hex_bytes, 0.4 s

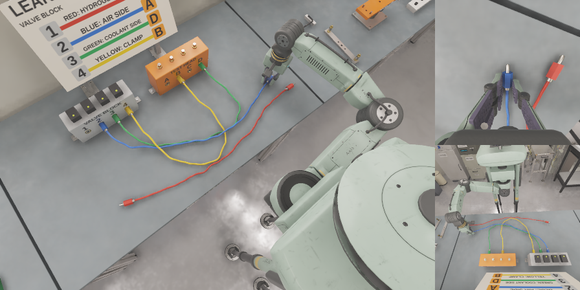R 266 883 592, 0 100 0, 83 0 -56, 17. Base. Camera 902, 7 94 33, 100 -7 0

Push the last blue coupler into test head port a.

7F87F87B5800800800FFF800800800
